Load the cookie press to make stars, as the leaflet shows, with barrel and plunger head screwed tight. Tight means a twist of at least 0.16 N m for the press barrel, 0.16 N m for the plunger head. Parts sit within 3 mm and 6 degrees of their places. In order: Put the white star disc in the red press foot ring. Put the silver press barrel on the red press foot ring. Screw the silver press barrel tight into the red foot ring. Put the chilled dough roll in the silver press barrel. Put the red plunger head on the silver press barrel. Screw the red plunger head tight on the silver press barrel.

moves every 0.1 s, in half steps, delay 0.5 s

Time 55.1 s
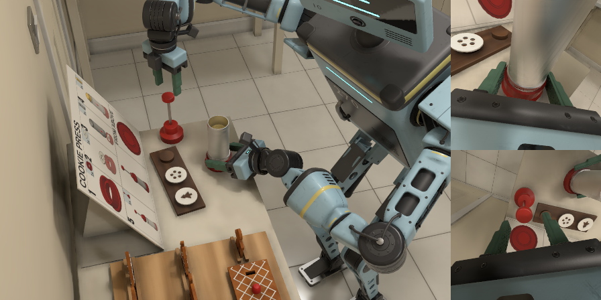C545 R463741543500600500574500433056e484704615 L492777520423537552556501583067e584761431

R496554502500500500492
R499548502
R500540500
R501522498
R500508500
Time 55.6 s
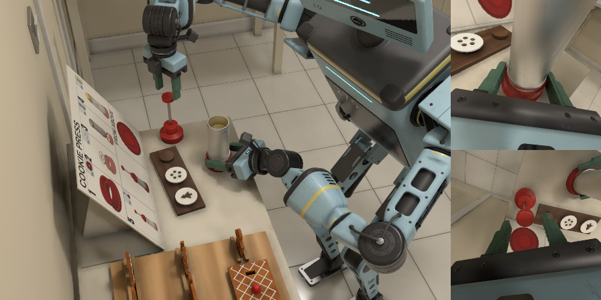C545 R462748544500600501574500433050e484706616 L492777520423537552556501583067e584761431

hold
R500500500500500500479
hold
hold
hold
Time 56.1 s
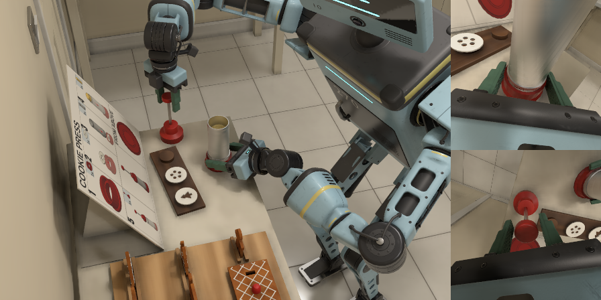C545 R462756544500600500574500433046e483710617 L492777520423537552556501583067e584761432

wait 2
R501476498500498500500
R503452499500496500500
R506426497499492502500
R508412495499488502500e505462487
R509404493498486499500e507454481
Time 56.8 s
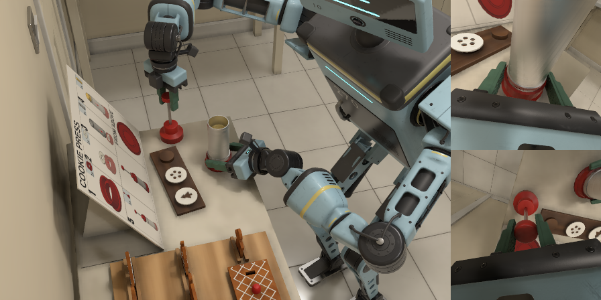C545 R462756544500600501574500433033e483710617 L492777520423537552556501583067e584761432

R510404492500486500500e508456479
R518408485500484500500e507458472
R532416477500482500500e508458467
R549434464500482500500
R563454451500482500500
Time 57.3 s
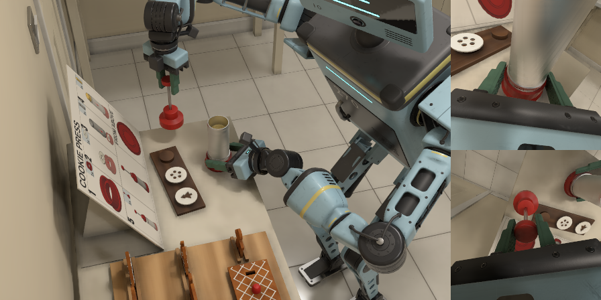C545 R463737543500600500579500439033e485702615 L492777520423537552556501583067e584761431

R572478445500484500500
R574492441500486500500
R574498441500486500500e507480453
R572500445500486500500e509480454
R558500457500490500500e506488462
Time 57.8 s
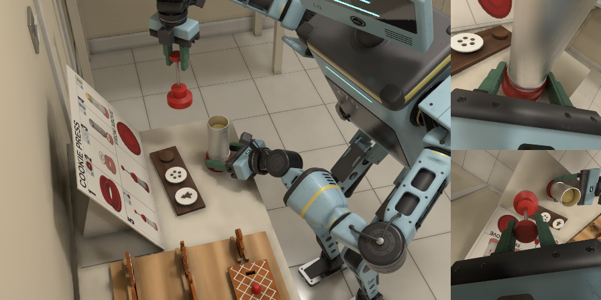C545 R474717535500600500588500453033e486691605 L492777520423537552556501583067e584761431

R539500470498492499500e506490471
R521500484e503496488
hold
hold
hold
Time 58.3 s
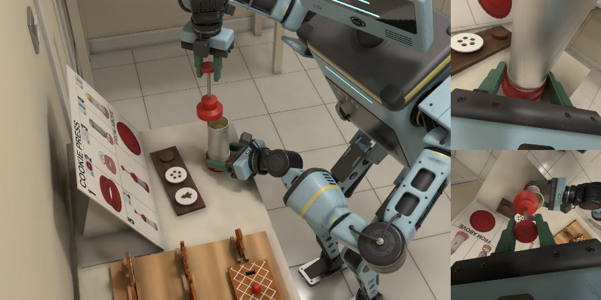C545 R493716520499600500593501464033e488687593 L492777520423537552556501583067e584761432

R497514501
R496528502
R496530502
R499526502501508498500
R500514500503546499500
R500504500502586501500e509482505
